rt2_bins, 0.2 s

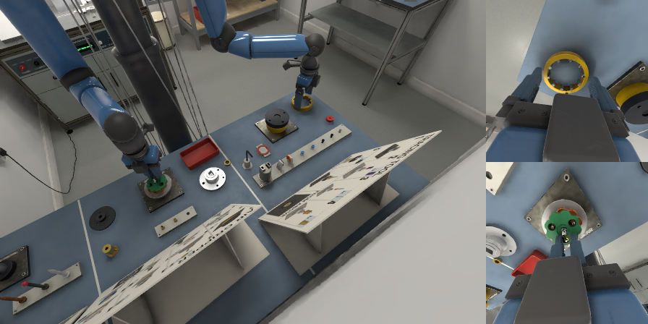R 358 -171 63, 1 0 -100, -52 -86 0, 16. L 351 492 37, 0 0 -100, 37 -93 0, 94. Base. Camera 862 -121 680, -50 28 -82, 56 83 -5

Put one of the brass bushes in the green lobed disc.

0 129 128 132 128 128 128 212 128 128 128 128 128 128 0 128 128 128
